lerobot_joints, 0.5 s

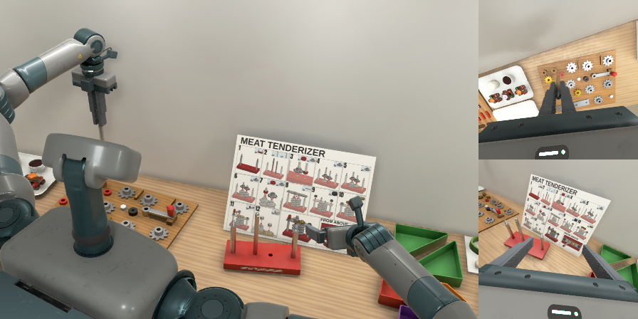R joints 100 77 -104 128 -113 30 -155, 608 -272 228, 65 53 -55, 63 -78 0, 128. L joints 106 58 -94 72 -85 102 -160, 647 534 274, 0 0 -100, 8 -100 0, 12. Torso joints 734. Base. Camera -460 -565 1169, 73 39 -57, 49 -87 2
{"right_j1.pos": 99.5, "right_j2.pos": 76.5, "right_j3.pos": -104.3, "right_j4.pos": 127.9, "right_j5.pos": -112.5, "right_j6.pos": 29.8, "right_j7.pos": -155.0, "right_grip.pos": 100, "left_j1.pos": 106.4, "left_j2.pos": 57.8, "left_j3.pos": -93.6, "left_j4.pos": 72.2, "left_j5.pos": -85.0, "left_j6.pos": 102.2, "left_j7.pos": -160.5, "left_grip.pos": 9, "t1.pos": 734.3, "forward.pos": 0.0, "left.pos": 0.0, "turn_left.pos": 0.0}

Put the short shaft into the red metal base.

{"right_j1.pos": 99.6, "right_j2.pos": 76.6, "right_j3.pos": -104.3, "right_j4.pos": 127.9, "right_j5.pos": -112.5, "right_j6.pos": 29.9, "right_j7.pos": -155.0, "right_grip.pos": 100, "left_j1.pos": 107.2, "left_j2.pos": 53.1, "left_j3.pos": -91.1, "left_j4.pos": 84.2, "left_j5.pos": -81.1, "left_j6.pos": 103.4, "left_j7.pos": -142.5, "left_grip.pos": 0, "t1.pos": 734.2, "forward.pos": -0.2, "left.pos": 0.2, "turn_left.pos": 0.0}
